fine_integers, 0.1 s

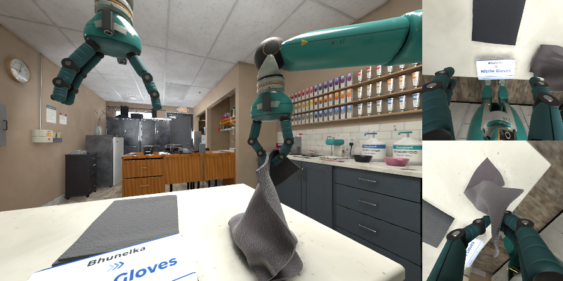R 452 -267 1065, 1 0 -100, -81 -59 0, 1, tips 0 -10 146, 12 5 147, -12 10 147. L 504 53 1184, 0 0 -100, 0 -100 0, 126, tips 0 75 145, 12 -74 147, -12 -74 147. Head -20 0. Camera 193 -30 1104, 94 -33 0, -33 -94 0
45244,-26689,106468,-28004,14201,-83,56,0,-1019,14616,1152,526,14738,-1151,968,14732,50405,5325,118366,-31385,17,-50,12610,0,7514,14544,1151,-7403,14656,-1152,-7404,14656,-3410,-42

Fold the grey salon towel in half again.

45214,-26623,107068,-27879,14444,-83,0,0,587,13878,1151,-700,14158,-1151,-308,14158,50402,5329,118385,-31384,19,-49,12610,0,7514,14544,1152,-7403,14656,-1151,-7404,14656,-3410,-42
